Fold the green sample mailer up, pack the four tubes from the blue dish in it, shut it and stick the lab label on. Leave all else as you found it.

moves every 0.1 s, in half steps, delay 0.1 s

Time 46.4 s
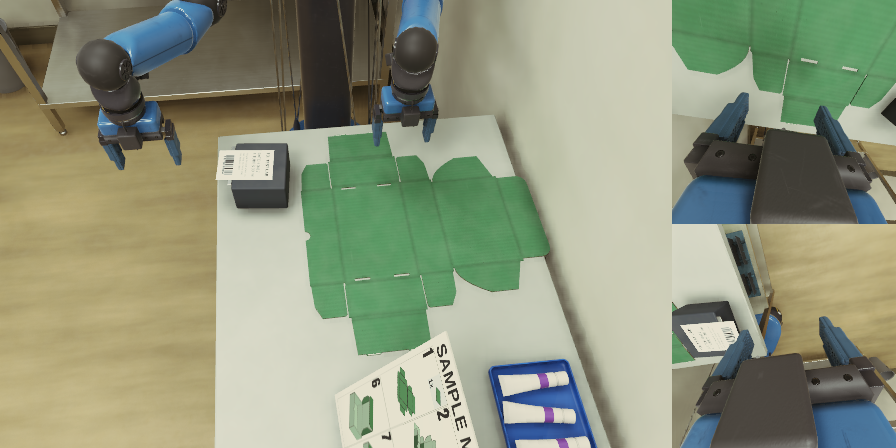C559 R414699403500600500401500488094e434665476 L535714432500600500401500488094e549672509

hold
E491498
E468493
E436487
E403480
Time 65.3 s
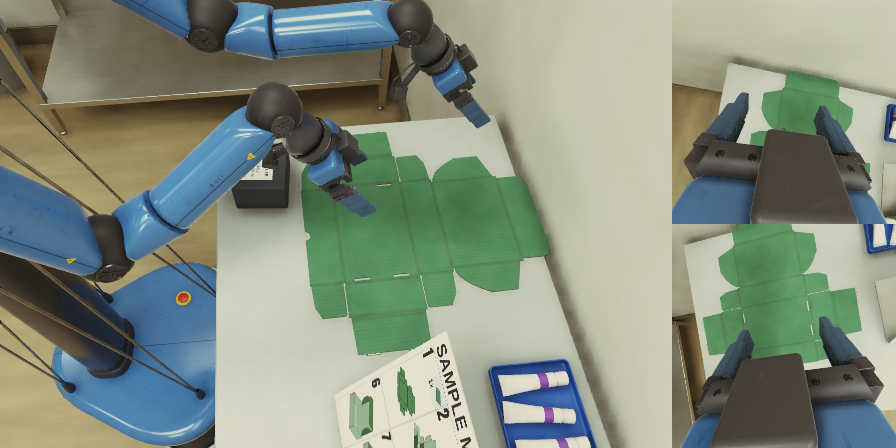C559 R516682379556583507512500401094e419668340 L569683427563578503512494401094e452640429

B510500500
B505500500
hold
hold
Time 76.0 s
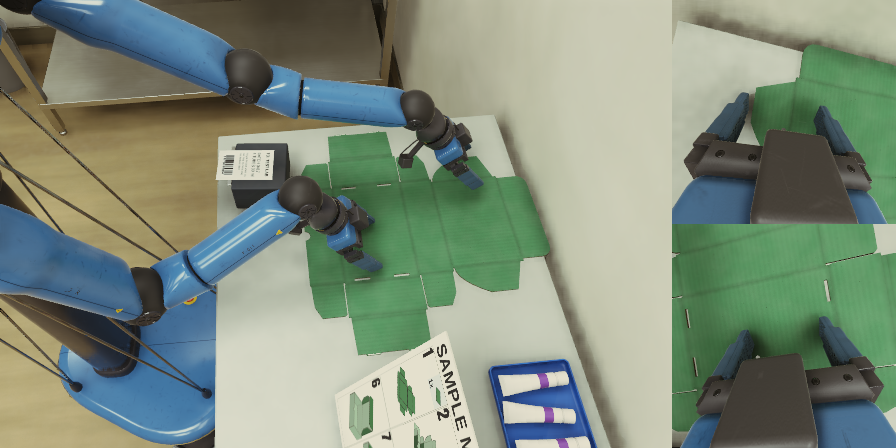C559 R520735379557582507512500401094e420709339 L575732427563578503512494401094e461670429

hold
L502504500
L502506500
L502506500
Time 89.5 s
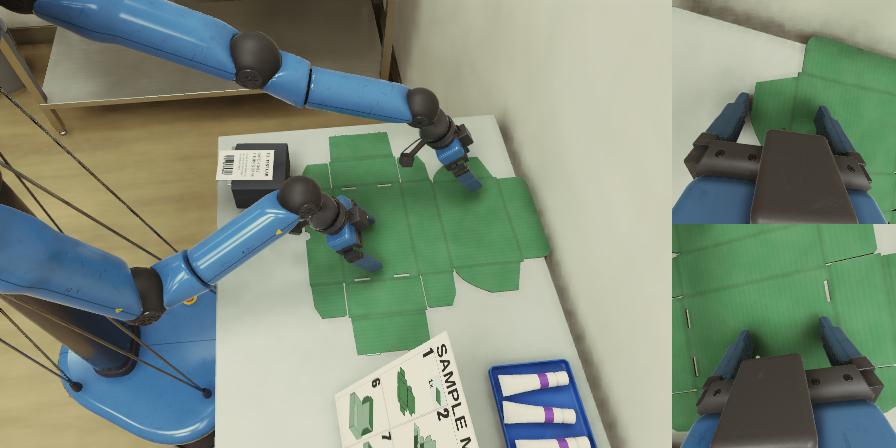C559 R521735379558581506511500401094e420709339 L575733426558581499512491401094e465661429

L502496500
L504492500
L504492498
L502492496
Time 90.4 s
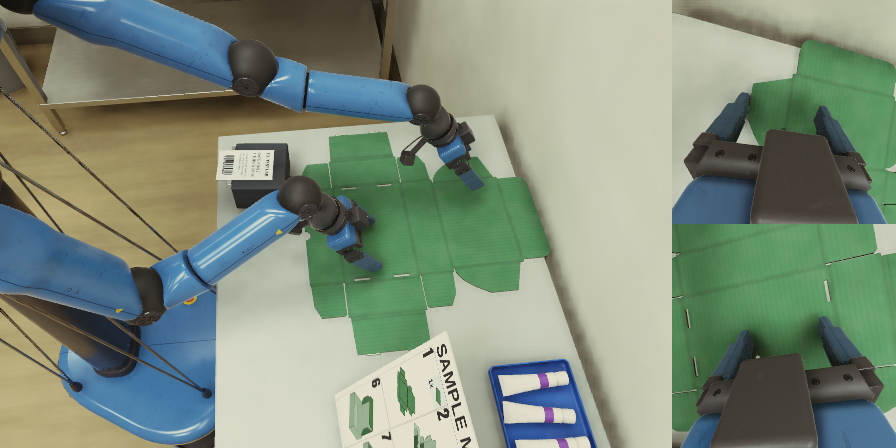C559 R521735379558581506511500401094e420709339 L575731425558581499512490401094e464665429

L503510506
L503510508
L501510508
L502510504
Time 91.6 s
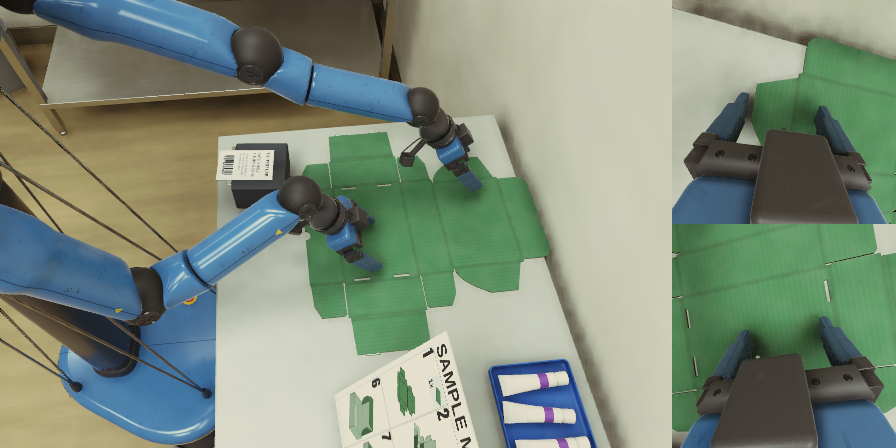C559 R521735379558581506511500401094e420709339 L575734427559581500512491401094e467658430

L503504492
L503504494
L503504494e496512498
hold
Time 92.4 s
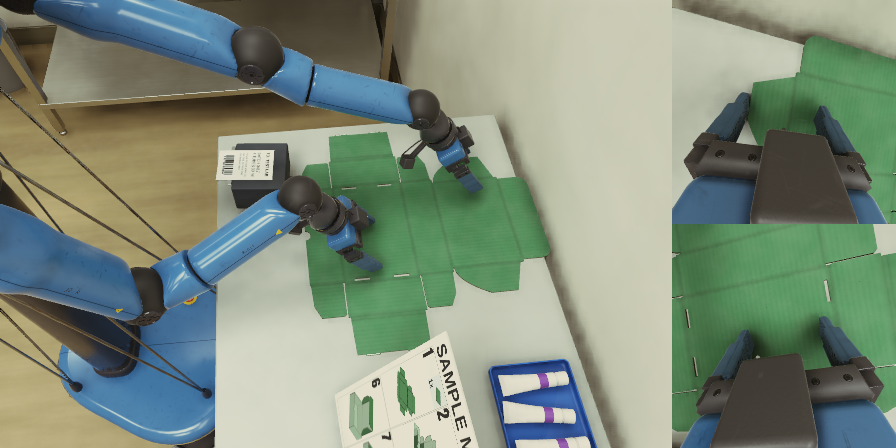C559 R521735379558581506511500401094e420709339 L575734425558581500512491401094e467658429

hold
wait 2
L503502494
L503500494
L503498492
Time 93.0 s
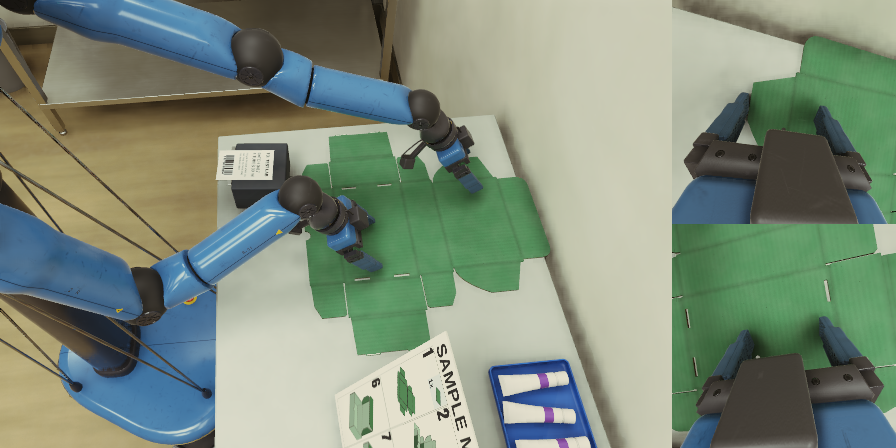C559 R521735379557582506511500401094e420709339 L575734425558581500512491401094e466660429

L503494492
L503490490
L503490490
L503490490
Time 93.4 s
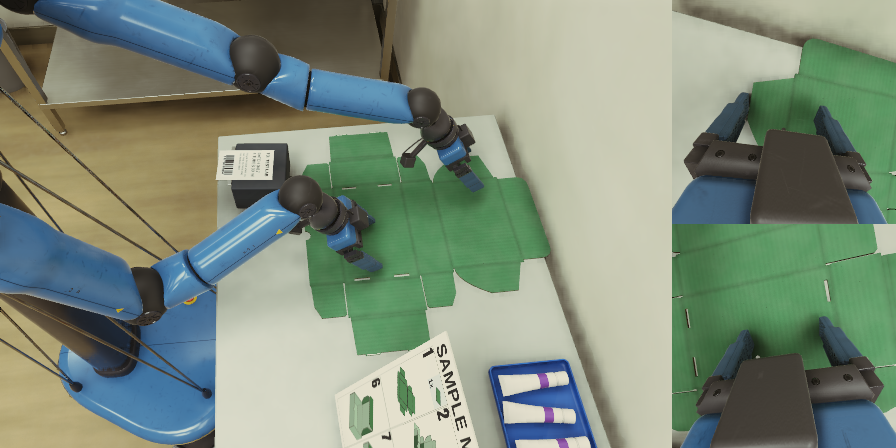C559 R521735379557582506511500401094e420709339 L575732425558581500512491401094e465662429

L503494490
L501498492
hold
hold
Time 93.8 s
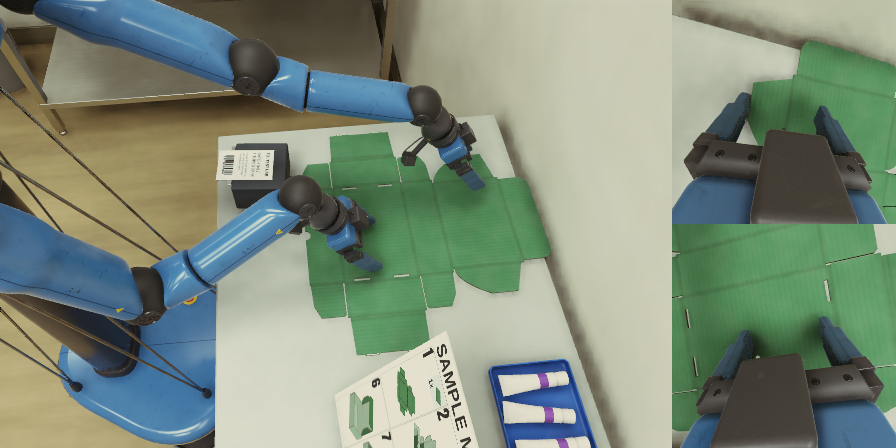C559 R521735379557582506511500401094e420709339 L576730425559581500512491401094e464664429

hold
L503496492494500501500
L503490492488500499500
L503488490486500499500
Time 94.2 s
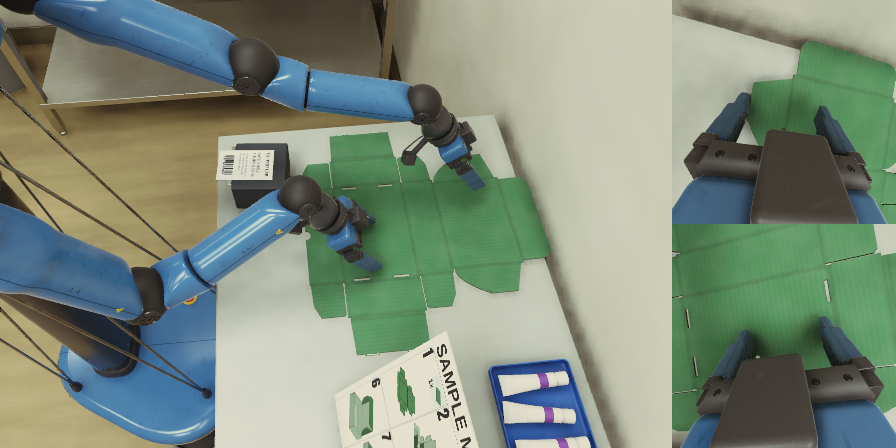C559 R521735379557582506511500401094e420709339 L576730425558581498512489401094e464664429

L503488492488500499500
L503488490488500499500
L503488492488500499500
L503488492486500501500
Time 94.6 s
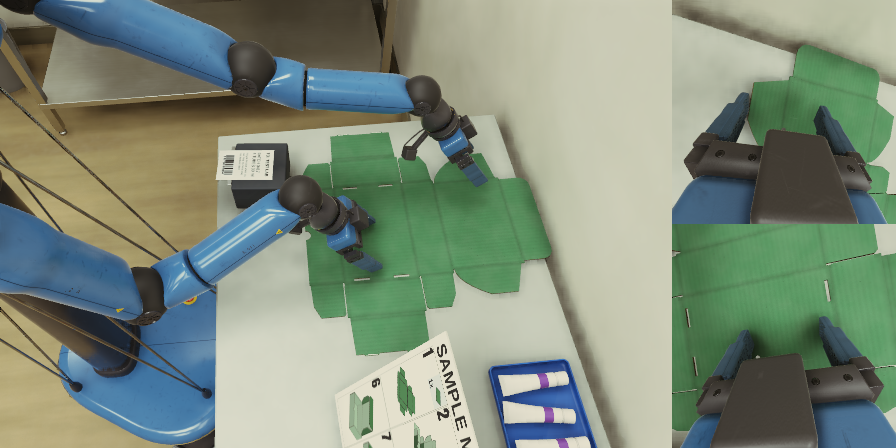C559 R521735379558582506511500401094e420709339 L576727424560580491512481403094e462667431

L503488492486500499500
L503490492488500499500
L503490494488500499500
L504488498488500499500
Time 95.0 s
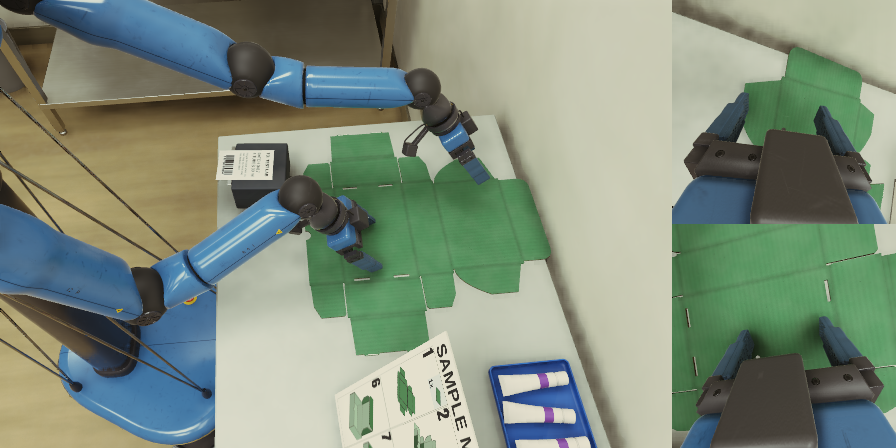C559 R521735379558582506511500401094e420709339 L576723422560578483511471405094e462669432

L502492500490500499500
L504494500494500499500
L502500498
hold
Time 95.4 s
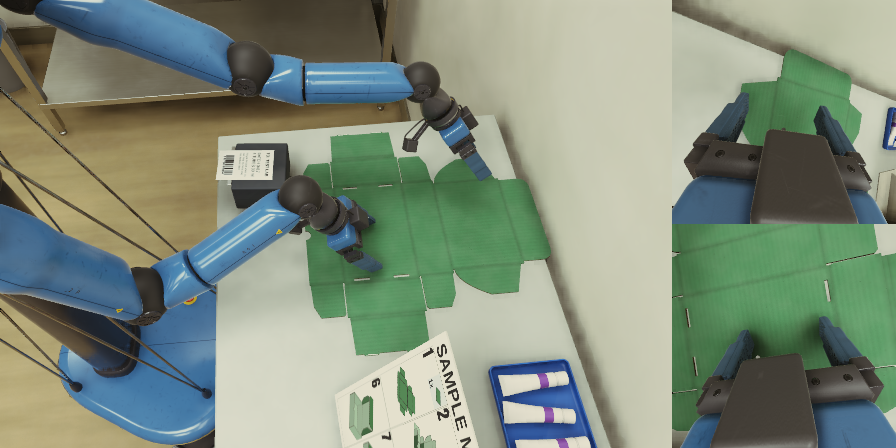C559 R521735379558582506511500401094e420709339 L576722422561577480511466407094e461669433

hold
hold
L503512506508500499500
L503524512516500498500
L503528512518500498500
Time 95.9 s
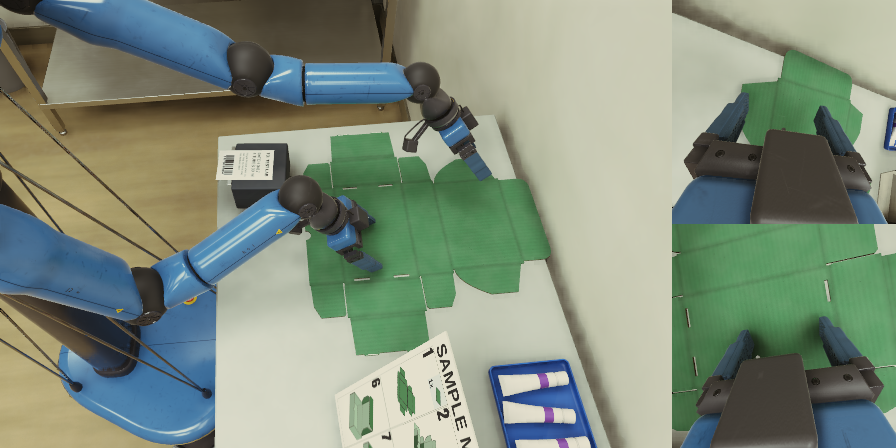C559 R521735379558582506511500401094e420709339 L576724423561577483511470405094e461670433

L505526513518498498500
L505524513520498498500
L503524512518500498500
L501520506510500497500
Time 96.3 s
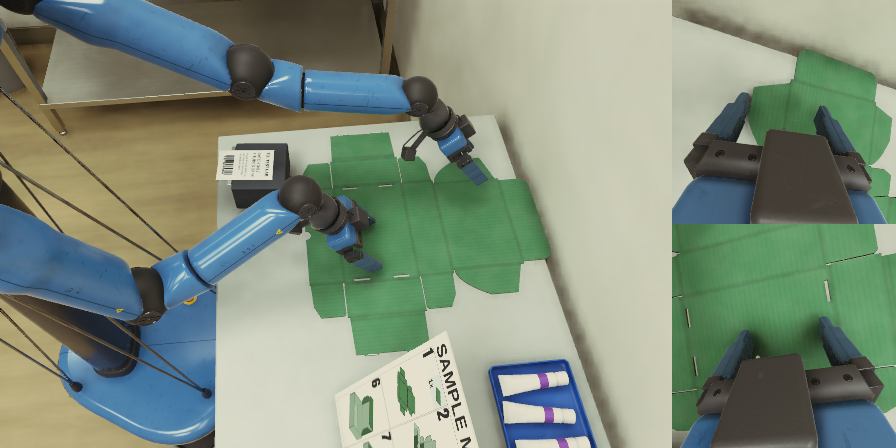C559 R521735379558582506511500401094e420709339 L576729426563578495511484402094e461669431

L502514502
L502512500
L504510500
L502510500
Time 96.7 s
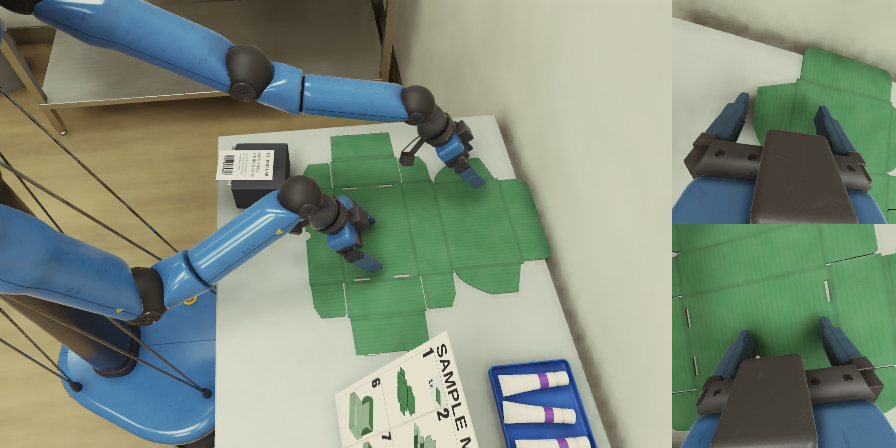C559 R521735379558582506511500401094e420709339 L576731426564577497511487402094e461669430

L502510498
hold
L502504496
L503504494
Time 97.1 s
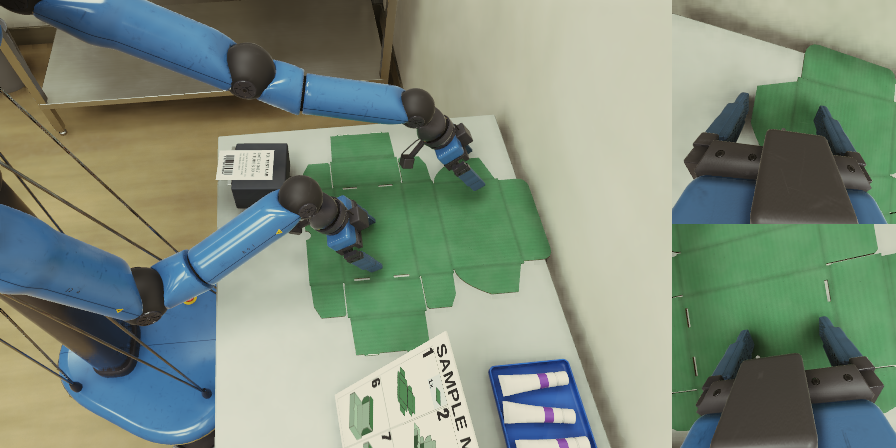C559 R521735379558582506511500401094e420709339 L576733426564577497511487402094e462668430

L503504492
L503504492
L503504492
hold
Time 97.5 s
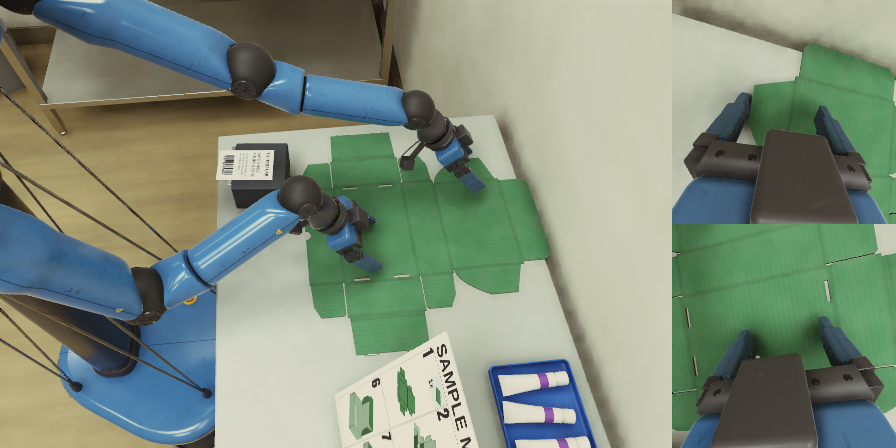C559 R521735379558581506511500401094e420709339 L576733425564577497511487401094e463667429

hold
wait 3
L504500496
L505496494496500502500
L505490494492500499500
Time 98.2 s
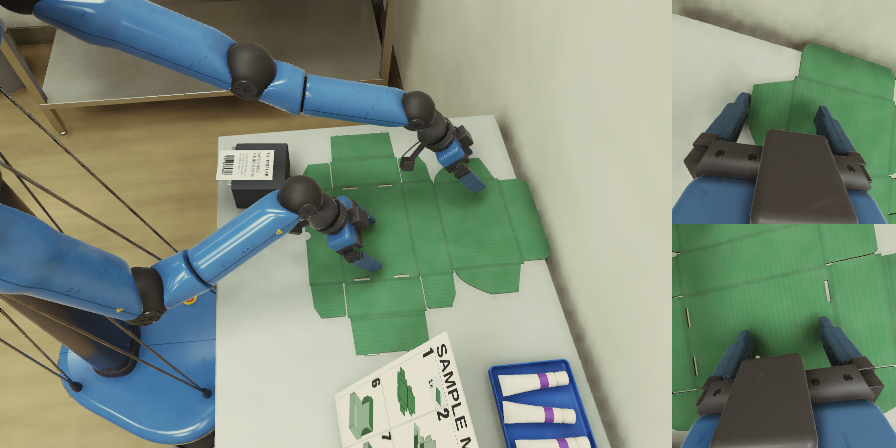C559 R521735379558582506511500401094e420709339 L576733425563577497512487401094e463667429

L505488494486500499500
L502488496480500498500
L502484496476500498500
L502484498474502497500
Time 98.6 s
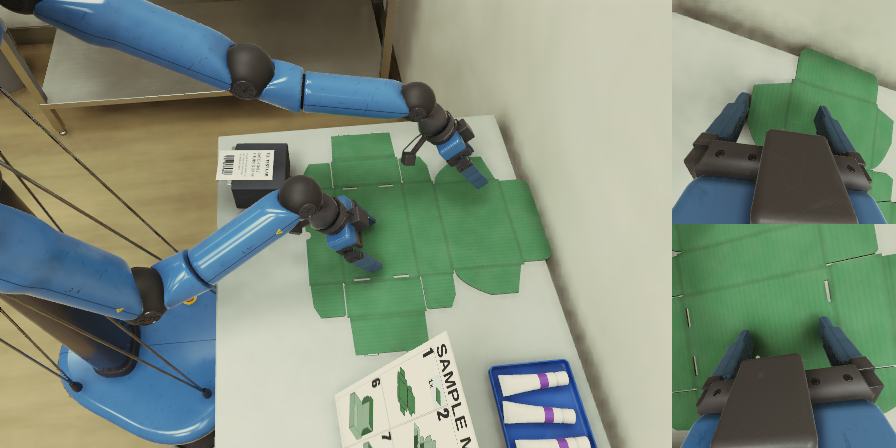C559 R521735379558582506510500401094e420709339 L577730425564576489512476404094e462669431

L502482498472502495500
L502484498472500495500
L502486498472500497500
L502488498472500497500
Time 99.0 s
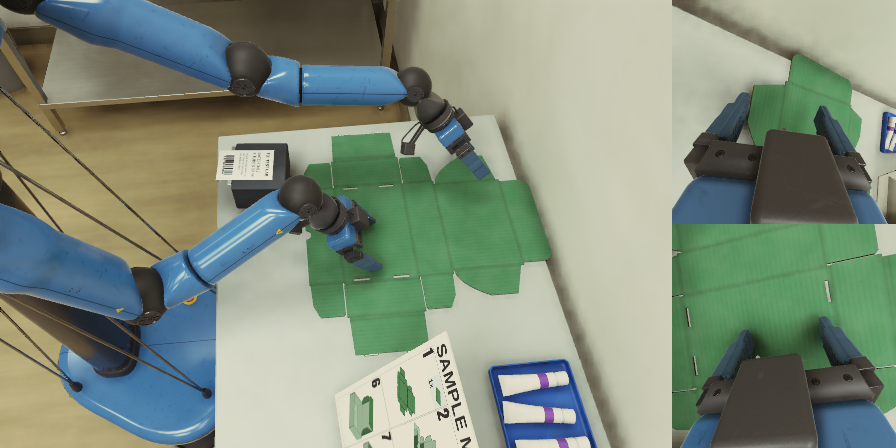C559 R521735379558582506510500401094e420709339 L577726425566570475510458410094e460672436

L500488498470500497500
L500490498470500497500
L502490498472500497500
L502492500474500497500
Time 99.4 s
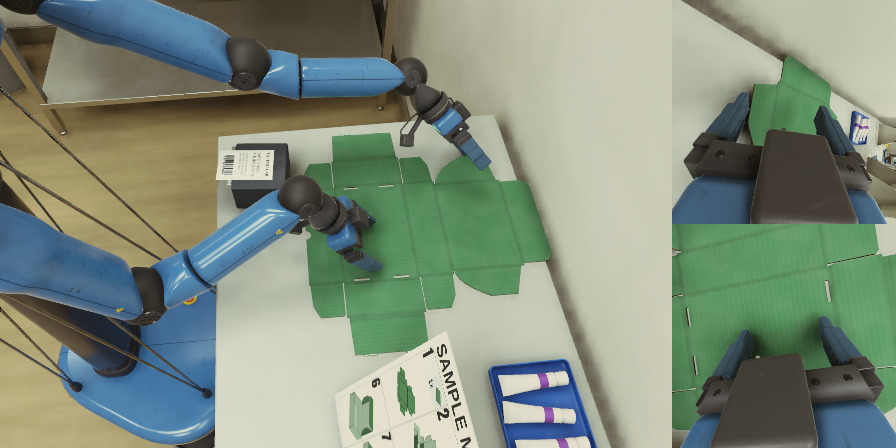C559 R521735379558582506510500401094e420709339 L577723426568561459509438422094e459672441

L502494498474500497500
L502496498476502498500
L502498498480502498500
hold
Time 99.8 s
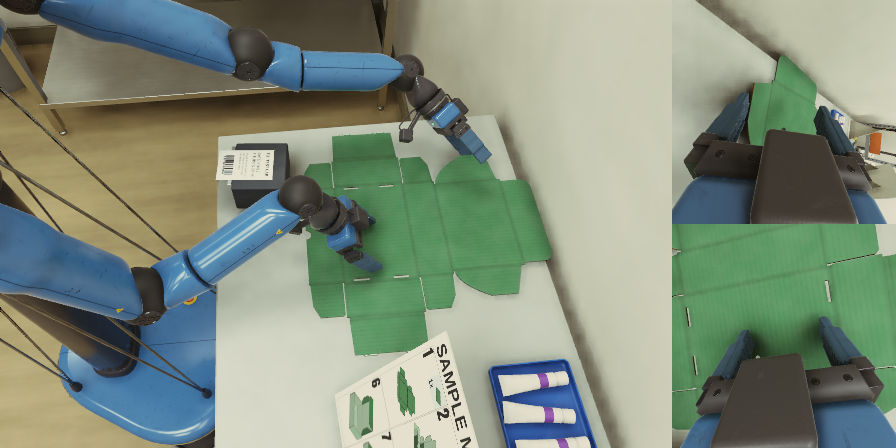C559 R521735379558582506510500401094e420709339 L577722426569552450507426434094e461668444

L502500498
hold
hold
hold
L500496496505506494500
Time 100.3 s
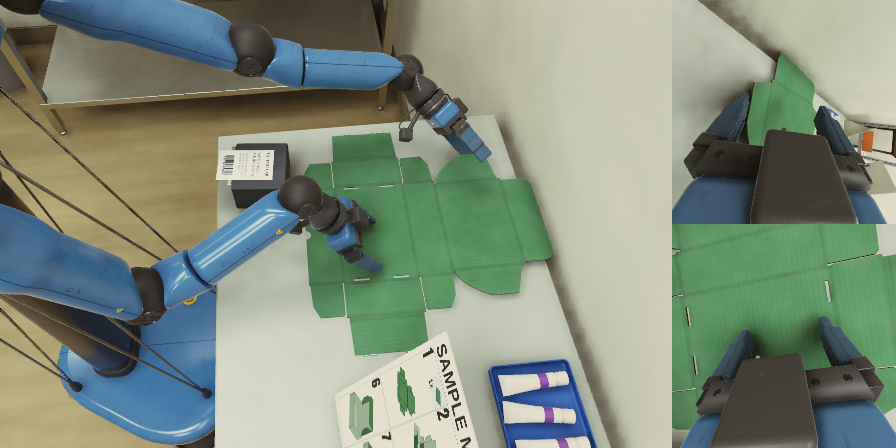C559 R521735379558582506510500401094e420709339 L577722426569551449507425434094e461668445

L499488492509512487500
L497482492514512485500
L495480489515512488500
L491480489515512491500
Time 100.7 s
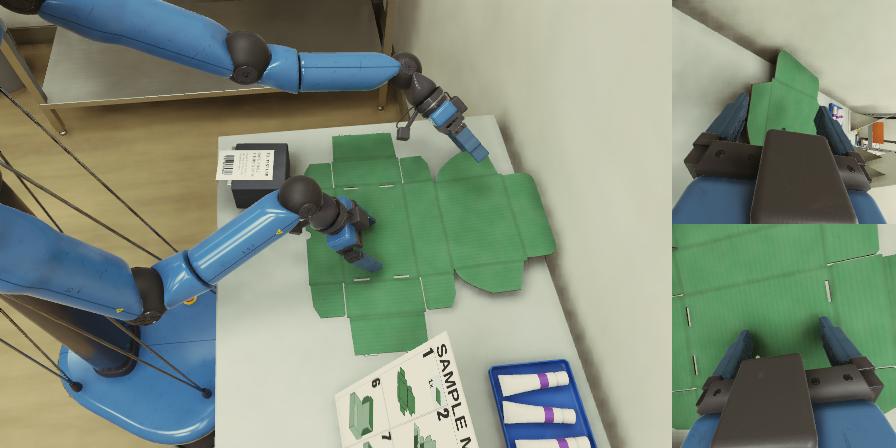C559 R521735379558582506510500401094e420709339 L575719425569550448496430428094e459672444

L491480489515512491500
L489482489513510491500
L487482489513510493500
L485482492513510493500
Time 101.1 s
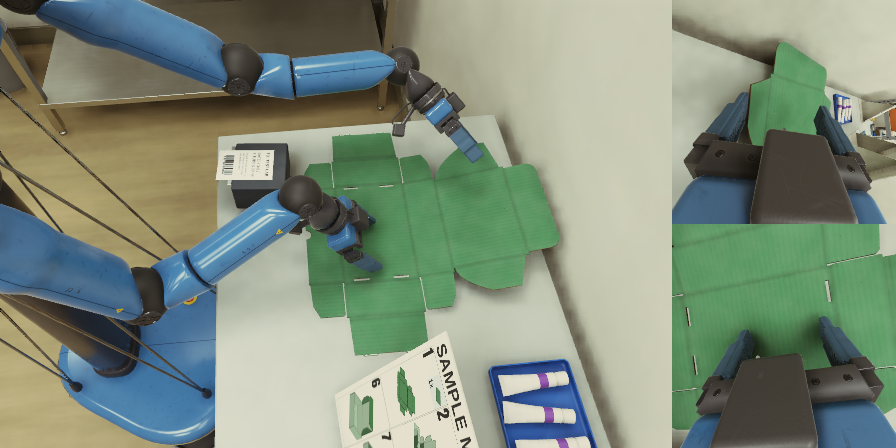C559 R521735379558582506510500401094e420709339 L573714423568552448486439422094e455678443

L483482494513510493500
L481482494513510495500
L479482494511510495500
L479484494511510495500
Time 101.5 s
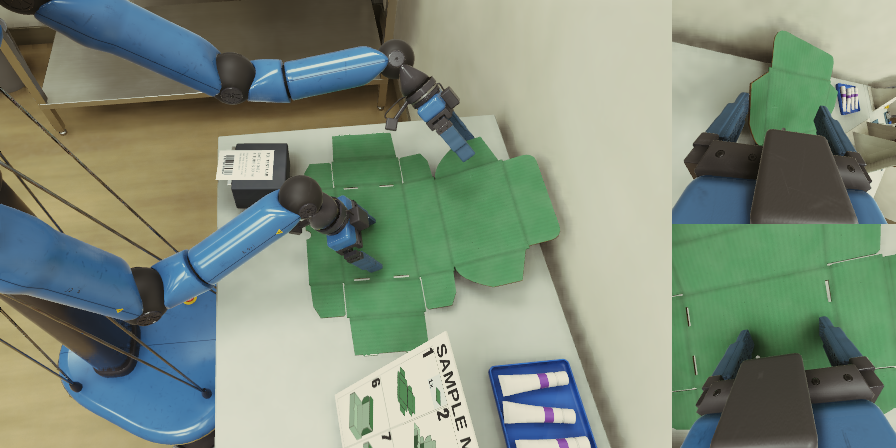C559 R521735379558582506510500401094e420709339 L568710422567554449478448417094e451683441

L478484496511510495500
L478486496511510495500
L476488498511508495500
L476488498510508497500
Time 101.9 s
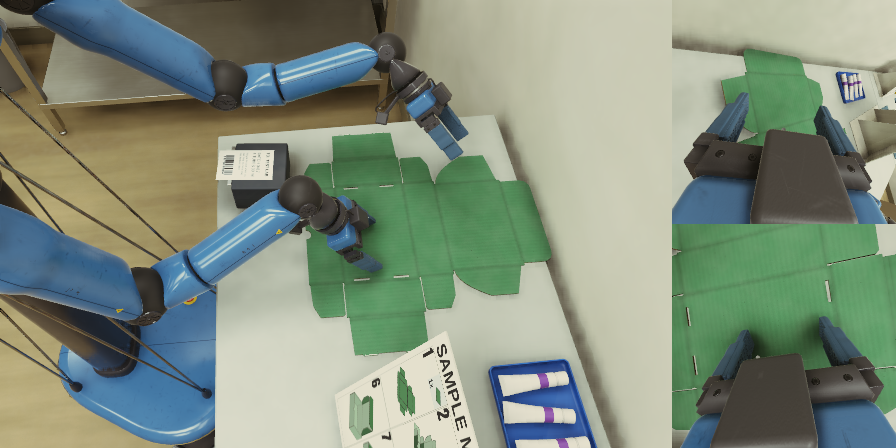C559 R521735379558581506510500401094e420709339 L562706420565556449469457415094e446688441

L476488498510508497500
L474490497511510495500
L474492497511510495500
L474494497510508497500
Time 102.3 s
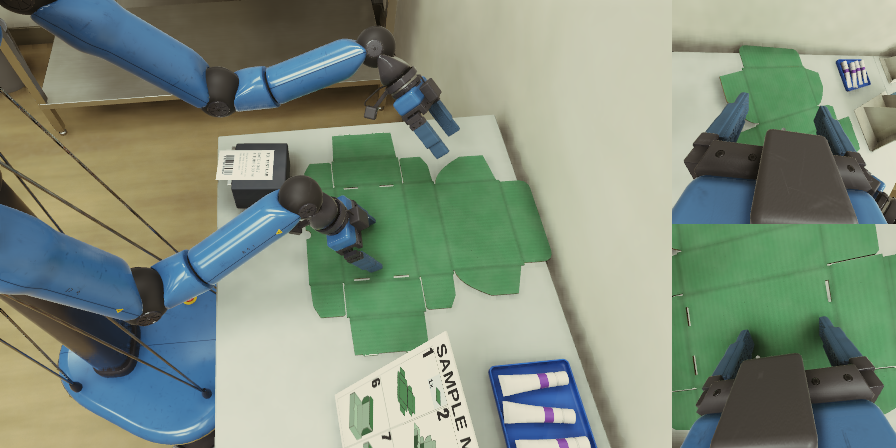C559 R521735379558581506510500401094e420709339 L556703420564557449463465414094e443691440

L472494497510508497500
L470496497510510497500
L470498497511510495500
L472498499511510495500
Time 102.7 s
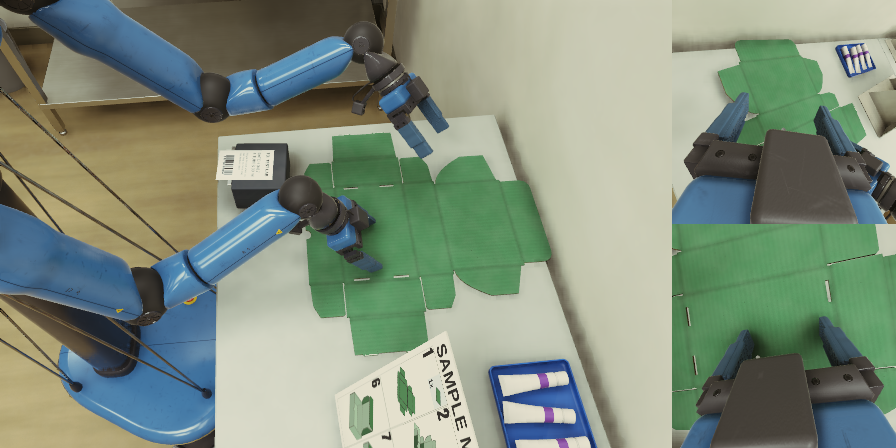C559 R521735379558581506510500401094e420709339 L548701419562560450455474414094e438695439

L474498499508510497500
L484500498506506499500
hold
L502502500500500500500
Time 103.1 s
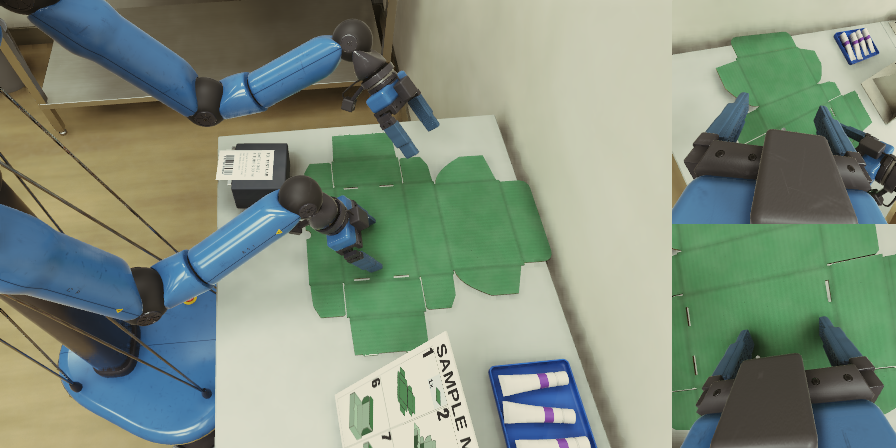C559 R521735379558581506510500401094e420709339 L544701419561561450451479415094e436697439

hold
L506502503498500502500
L513506507488494503500
L521512512477486506500
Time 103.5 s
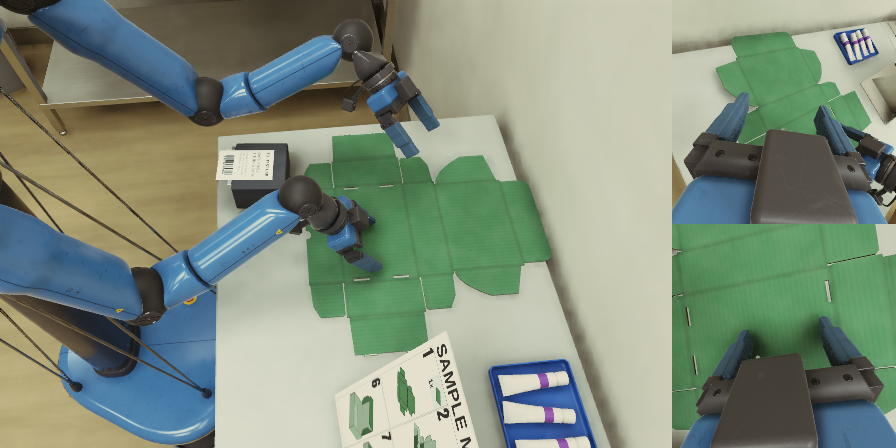C559 R521735379558581506511500401094e420709339 L545701419561560449452477415094e436697439

L525516515473484507500
L527514515471484507500
L524516517471484507500
L524516517473484507500
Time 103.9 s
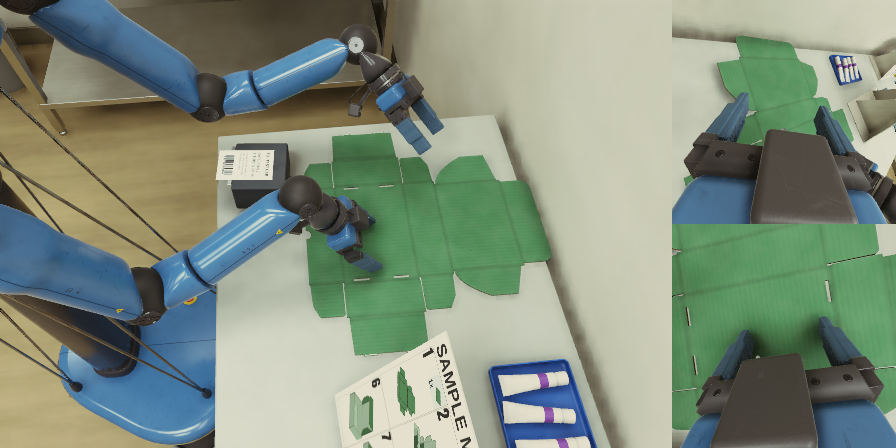C559 R521735379558582506511500401094e420709339 L550704423565551444465455418094e437696442

L526516517473484507500
L526514517473484507500
L524514519473482507500
L524514519473482507500
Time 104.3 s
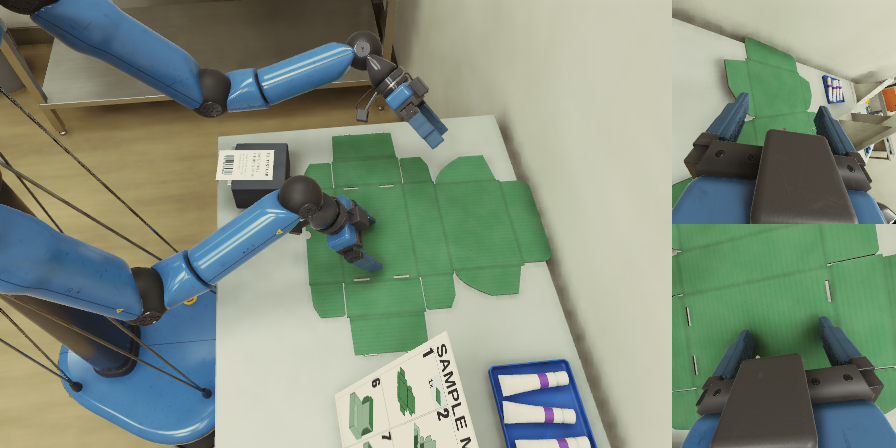C559 R521735379558582506511500401094e420709339 L555707426570544443478437425094e438695444

L524516517473484507500
L524514517473484505500
L524514517471484507500
L526514519471484507500
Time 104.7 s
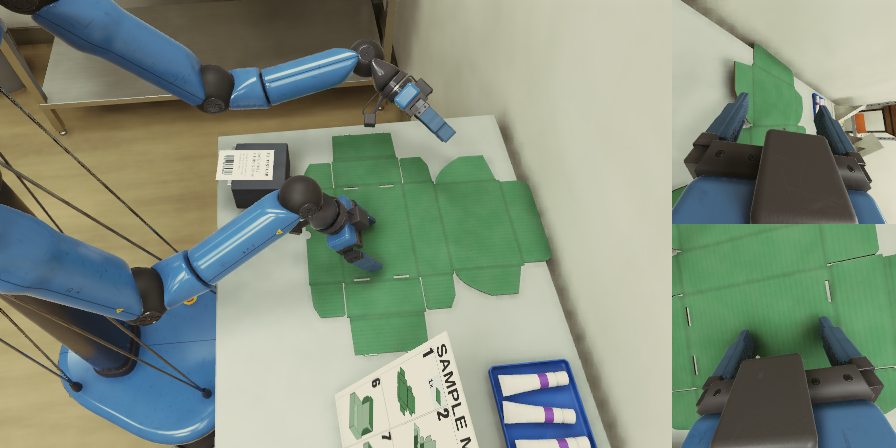C559 R521735379558582506511500401094e420709339 L560710430574535443490421439094e439693445

L526514519473484507500
L524518517475484505500
L521522510485490505500
L519528506
